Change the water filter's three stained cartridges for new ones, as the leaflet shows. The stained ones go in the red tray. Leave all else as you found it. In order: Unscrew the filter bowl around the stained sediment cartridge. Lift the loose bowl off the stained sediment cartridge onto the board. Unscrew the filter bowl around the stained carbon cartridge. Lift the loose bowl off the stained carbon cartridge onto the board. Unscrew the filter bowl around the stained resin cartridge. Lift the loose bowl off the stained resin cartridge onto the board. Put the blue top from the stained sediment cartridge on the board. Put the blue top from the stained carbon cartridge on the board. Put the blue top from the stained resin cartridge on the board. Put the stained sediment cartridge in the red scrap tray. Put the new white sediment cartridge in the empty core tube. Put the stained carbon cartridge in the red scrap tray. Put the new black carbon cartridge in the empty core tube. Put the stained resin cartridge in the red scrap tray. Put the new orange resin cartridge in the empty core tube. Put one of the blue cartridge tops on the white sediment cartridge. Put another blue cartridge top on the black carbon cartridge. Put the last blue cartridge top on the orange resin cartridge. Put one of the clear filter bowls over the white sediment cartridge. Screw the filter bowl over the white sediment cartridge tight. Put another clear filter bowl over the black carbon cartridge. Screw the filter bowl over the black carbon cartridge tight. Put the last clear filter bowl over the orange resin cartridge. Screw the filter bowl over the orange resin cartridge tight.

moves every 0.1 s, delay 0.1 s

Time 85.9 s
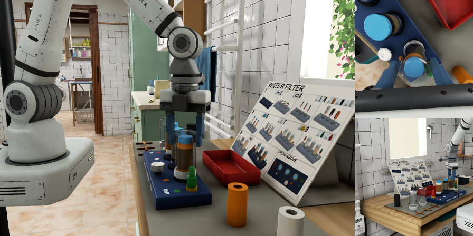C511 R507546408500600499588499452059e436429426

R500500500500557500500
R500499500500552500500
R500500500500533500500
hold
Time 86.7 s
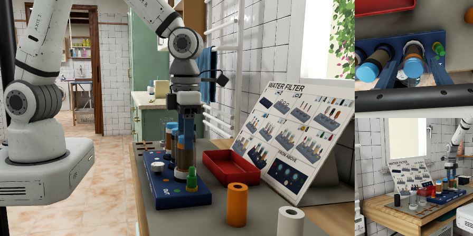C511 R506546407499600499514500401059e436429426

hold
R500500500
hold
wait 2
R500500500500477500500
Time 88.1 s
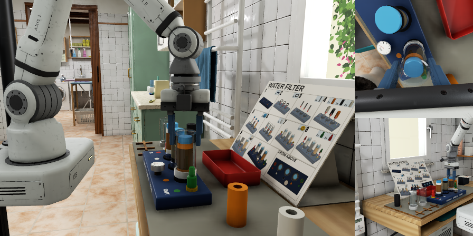C511 R506545409500600499600500505052e436429426

R500500500500443500500
R499500500501444500500
R499500500501444500500
R499500500500443500500
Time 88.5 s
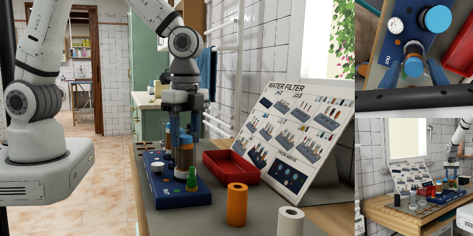C511 R506545409501600500571500570052e436429426

R499500500500443500500
R499500500501444500500
R499500500501444500500
R499500500500444500500
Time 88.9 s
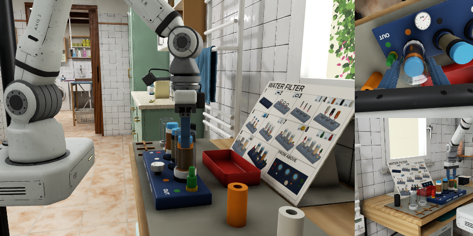C511 R505545409501600501496500600052e436429426

R498500501500444500500
R498500501500443501500
R498500501500443501500
R498500501500444501500
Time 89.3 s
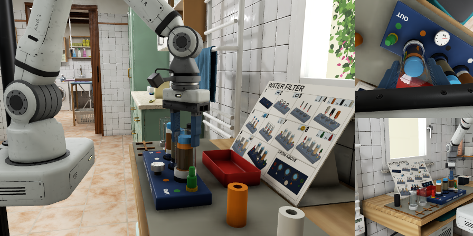C511 R504545408500600501417500555052e436429426

R499500500500444501500
R499500500500443501500
R499500500500443501500
R499500500500444501500
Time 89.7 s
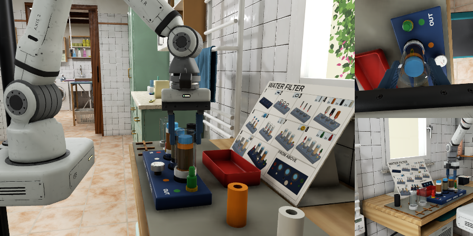C511 R505545407499600501401500486052e436429426

R499499500500448501514
R500500500500467500508
R500500500500487500500
hold
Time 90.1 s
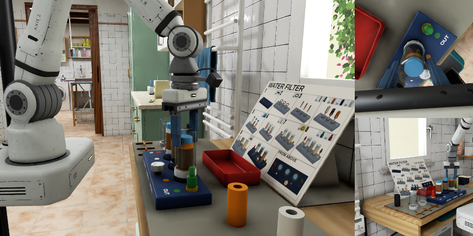C511 R505545407499600500433500426053e436429426

hold
hold
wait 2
R500500500500523500500
R500500500500547500500
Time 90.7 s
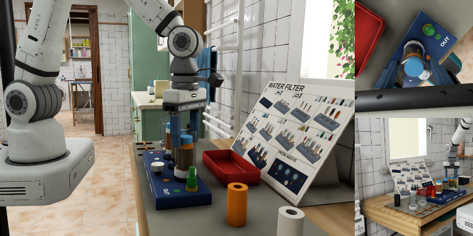C511 R505545407499600500432500427060e436429426

R500500500500556501500
R500500500500556501500
R500500500500556500500
R500500500500557500500
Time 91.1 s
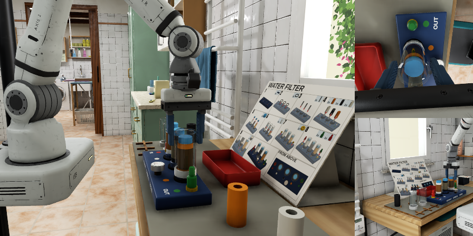C511 R505545407499600501400499499060e436429426

R500500500500557500500
R500500500499556500500
R500500500499556500500
R500499500500556500500
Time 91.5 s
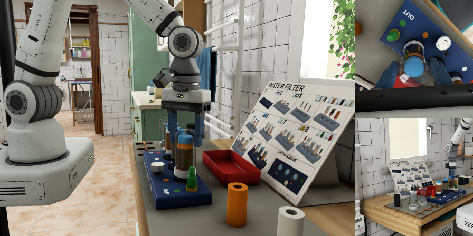C511 R504545408500600501432500573060e436429426

R500499500501557500500
R500500500500557500500
R500500500500556500500
R500500500500556500500
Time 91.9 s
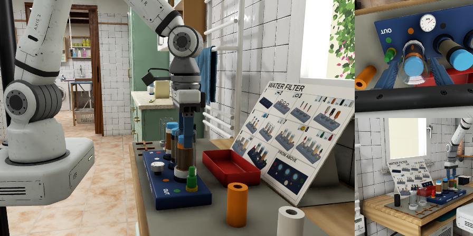C511 R505545409501600500509499600060e436429426

R500499500500556500500
R500499500500556500500
R500500500500557500500
R500501500500557500500
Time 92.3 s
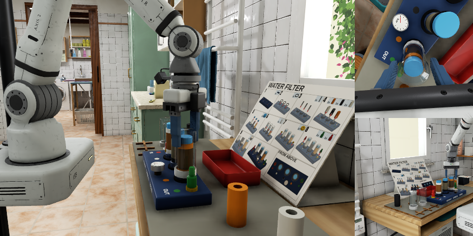C511 R506545409501600499580499560060e436429426

R500500500500556500500
R500499501500556500500
R499499500500557500500
R499500499500557500500
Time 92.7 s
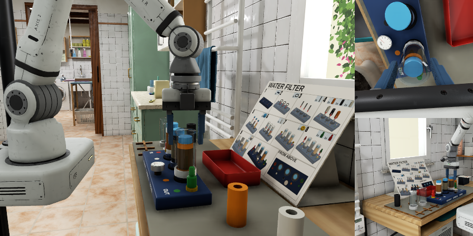C511 R507545409500600499600500492060e436429426

R500500500500556500500
R500500500500556500500
R500500500500556500500
R500500500500553500500
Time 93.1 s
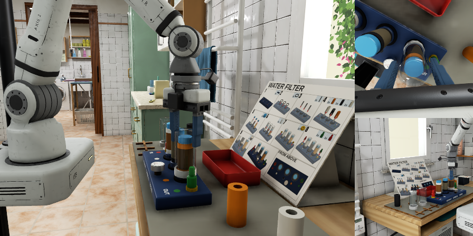C511 R507545408499600499552500415060e436429426

R500500500500533500500
R500500500499512500500
hold
R500499500500500500482
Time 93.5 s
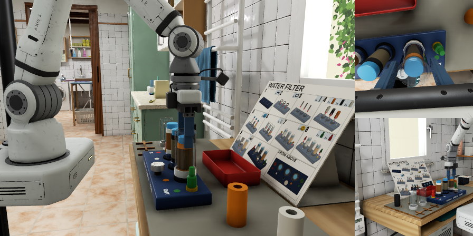C511 R506545407499600499515499401060e436429426

hold
hold
hold
hold
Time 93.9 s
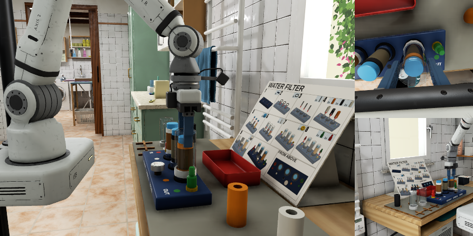C511 R506545407499600499515499401051e436429426

hold
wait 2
R500500500500479500500
R500500500500457500500
R499500500500448500500
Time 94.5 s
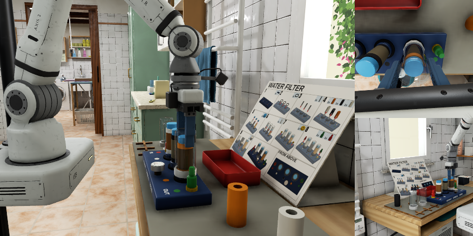C511 R507545407499600499544499410051e436429426

R499500500500448500500
R499500500500448500500
R499500500500449500500
R499500500501449500500
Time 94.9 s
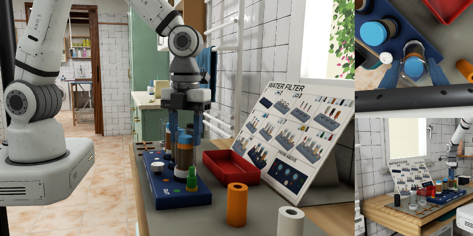C511 R507545408500600498594499465051e436429426

R499500500501448500500
R499500500500448500500
R499500500500448500500
R500500500500448500500
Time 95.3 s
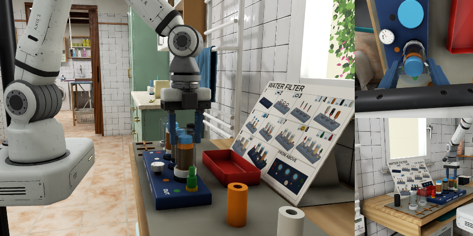C511 R506545409501600499595499531051e436429426

R500501500500448500500
R500501500500448500500
R500500500500448500500
R499500500500448500500
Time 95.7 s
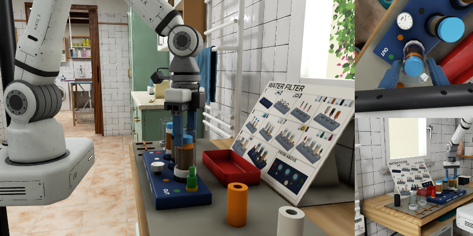C511 R505545409501600500547499588051e436429426

R499499500500448500500
R499499500500448500500
R500498500500448500500
R500498500500448500500
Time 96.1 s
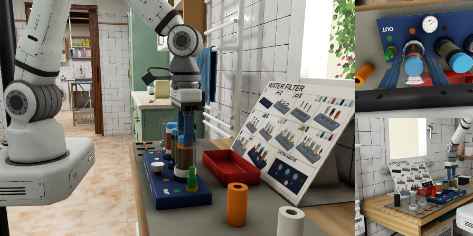C511 R505544409501600501463499593051e435429427

R500498500500449500500
R500498500500449501500
R500498500500448500500
R500498500500448500500
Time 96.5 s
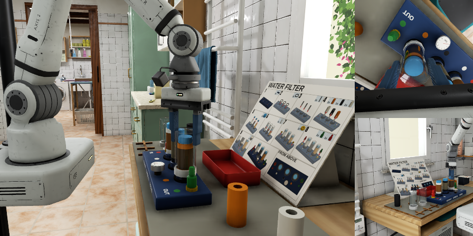C511 R504544408500600501409499542051e435429427

R501498500500451500500
R500498500500469500500
hold
R500498501
